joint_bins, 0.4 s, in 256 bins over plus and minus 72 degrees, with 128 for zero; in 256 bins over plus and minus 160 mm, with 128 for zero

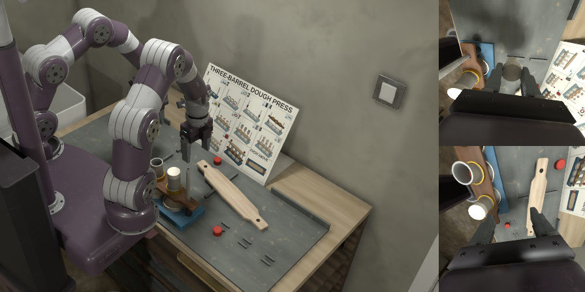R joints -14 14 29 101 1 36 109, 409 -101 220, -1 1 -100, 100 -9 -1, 75. L joints -7 25 31 88 0 35 -92, 466 138 179, 1 0 -100, 99 -17 0, 40. Torso joints 775. Base. Camera -467 -836 1226, 61 45 -65, 62 -78 4

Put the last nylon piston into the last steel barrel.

143 147 129 112 133 123 117 219 116 117 123 132 128 140 141 100 128 128 128 128
